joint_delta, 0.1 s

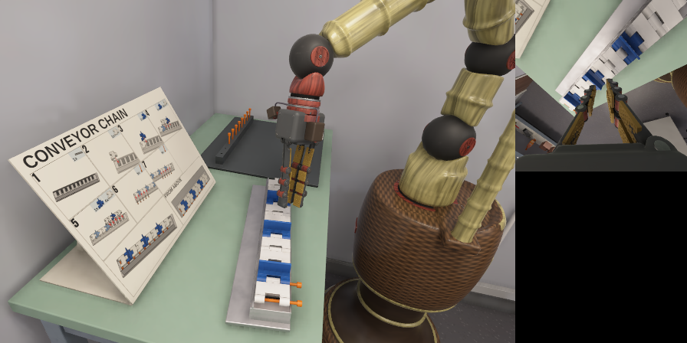R joints -41 -10 39 92 17 51 -119, 392 392 123, -3 27 -96, -51 -83 -22, 22. Torso joints 104. Camera 310 915 485, 24 -83 -51, -95 -32 6

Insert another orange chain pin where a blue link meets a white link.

R628474515528646511475500
